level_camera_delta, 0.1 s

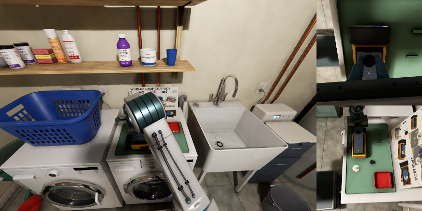R -159 620 541, 0 100 0, -15 0 99, 24. Base. Camera 716, 0 57 82, 100 0 0

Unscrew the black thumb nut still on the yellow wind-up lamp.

R500500500501438500490 B500500500
